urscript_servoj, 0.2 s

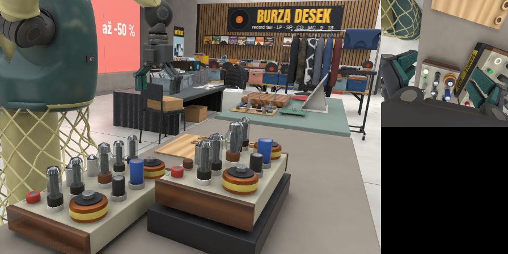R joints 151 24 12 125 -46 -38 -40, 594 -243 276, 0 0 -100, 98 -19 0, 112. Torso joints 723. Base. Camera 941 -1129 409, -25 94 -25, 96 27 4
servoj([2.6321, 0.4127, 0.2144, 2.1877, -0.8109, -0.6561, -0.6916])
rq_move(0)
set_torso([0.723])
set_base([0.000, 0.000, 0.0000])

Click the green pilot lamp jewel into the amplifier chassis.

halt
